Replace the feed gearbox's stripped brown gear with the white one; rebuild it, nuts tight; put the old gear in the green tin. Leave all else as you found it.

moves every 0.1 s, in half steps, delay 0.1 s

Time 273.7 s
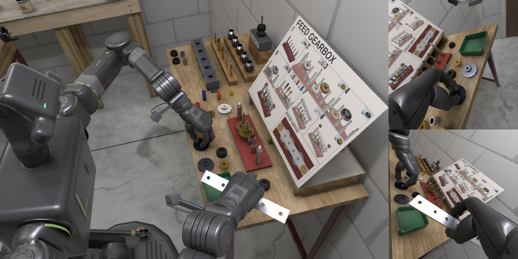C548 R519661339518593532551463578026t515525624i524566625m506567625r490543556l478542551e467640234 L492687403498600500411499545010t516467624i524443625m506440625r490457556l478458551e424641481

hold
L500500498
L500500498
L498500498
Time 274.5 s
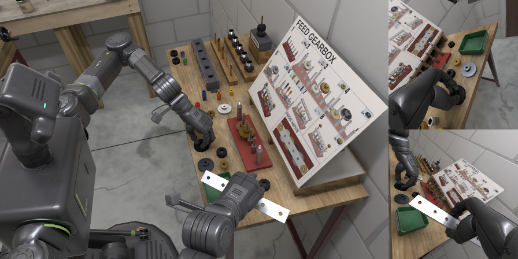C548 R519661339518593532551463578026t515525624i524566625m506567625r490543556l478542551e467640234 L492689403499600500411499545010t516467624i524443625m506440625r490457556l478458551e424641481

hold
hold
Lt500486495
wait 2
L498498500t500491497i499503499m500505498
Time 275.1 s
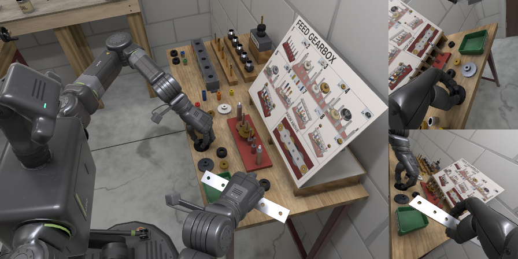C548 R519661339518593532551463578026t515525624i524566625m506567624r490543556l478542551e467640234 L492689403498600500411499545010t516467624i524443625m506440625r490457556l478458551e424641481

Lt500498500i500501500m500501500
Lt500501500i500499500m500499500
Lt500501500i500499500m500499500
Lt500502500i500498500m500498500
Lt500502500i500497500m500498500
Lt500506500i500491500m500493500r500501502l500501501
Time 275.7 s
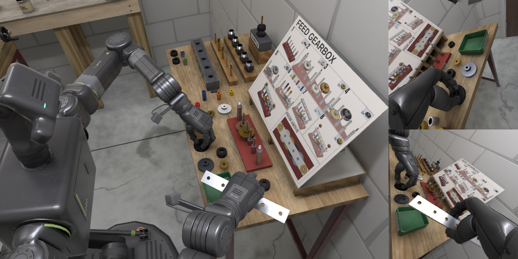C548 R519661339518593532551463578026t515525624i524566625m506567624r490543556l478542551e467640234 L492689403499600500411499545015t515469624i524440626m506438625r490457556l478458551e424641481

Lt500506500i500491500r500500504l501502505
Lr500501504l500501503
L498498498r500503504l500502505
Lr500502504l500501504
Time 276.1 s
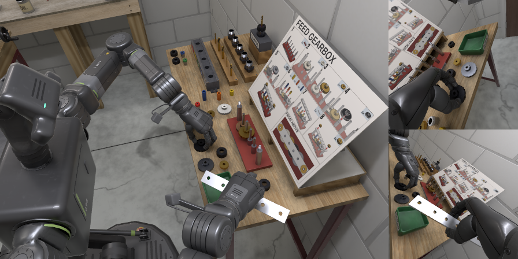C548 R519661339518593532551463578026t515525624i524566625m506567624r490543556l478542551e467640234 L492689403498600500411499545029t515475624i524431626m506431625r490458560l478459555e424641481

Lr500501505l501501504
hold
hold
L498494500
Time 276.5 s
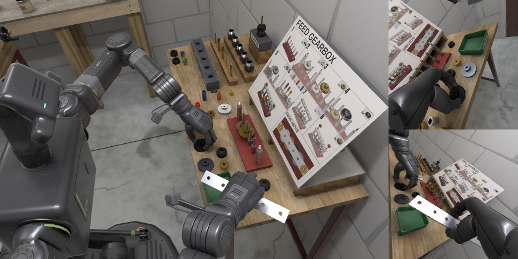C548 R519661339518593532551463578026t515525624i524566625m506567624r490543556l478542551e467640234 L492689403498600500411499545030t515476624i524431626m506431625r490460565l479461559e424641481

L498486500
L498478500
L498476500
L498474500
